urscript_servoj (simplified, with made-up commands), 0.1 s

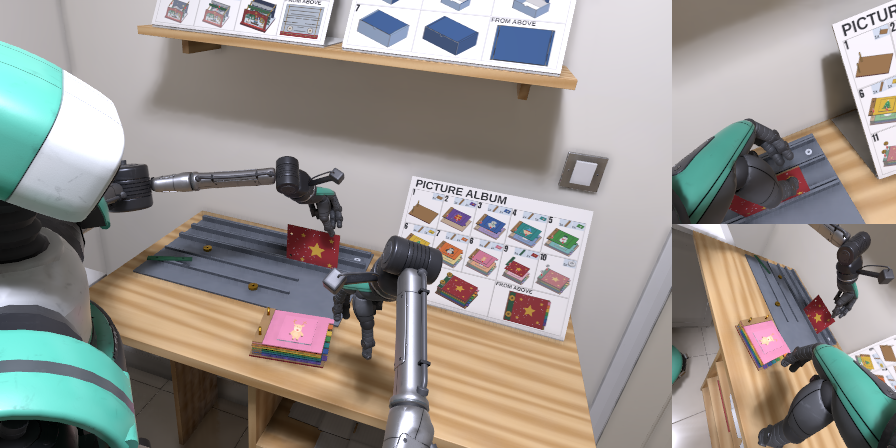R joints 75 27 -59 94 87 -79 -27, 481 19 168, -1 -2 -100, 6 100 -2, 86, tips 16 -4 124, 24 97 126, 6 97 125, -10 41 66, -21 39 60. L joints 62 63 -51 94 38 -68 82, 632 404 146, 31 -15 -94, -67 -74 -11, 22, tips 15 -28 125, 24 -65 125, 6 -65 125, -10 -40 66, -21 -39 60. Torso joints 241. Base. Camera 147 -502 679, 42 78 -45, 89 -44 8
right: servoj([1.3063, 0.4720, -1.0284, 1.6439, 1.5231, -1.3736, -0.4734])
right: rq_move(27)
right: set_thumb([0.016, -0.004, 0.124])
right: set_index([0.024, 0.097, 0.126])
right: set_middle([0.006, 0.097, 0.125])
right: set_ring([-0.010, 0.041, 0.066])
right: set_little([-0.021, 0.039, 0.060])
left: servoj([1.0902, 1.1066, -0.8926, 1.6342, 0.6644, -1.1935, 1.4374])
left: rq_move(198)
left: set_thumb([0.015, -0.028, 0.125])
left: set_index([0.024, -0.065, 0.125])
left: set_middle([0.006, -0.065, 0.125])
left: set_ring([-0.010, -0.040, 0.066])
left: set_little([-0.021, -0.039, 0.060])
set_torso([0.241])
set_base([0.000, 0.000, 0.0000])

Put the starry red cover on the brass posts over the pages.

right: rq_move(28)
right: set_middle([0.006, 0.098, 0.125])
left: servoj([1.0831, 1.1029, -0.8952, 1.6262, 0.6579, -1.1820, 1.4398])
left: rq_move(196)
left: set_index([0.023, -0.064, 0.125])
left: set_ring([-0.010, -0.041, 0.066])
set_base([0.000, 0.000, -0.0004])
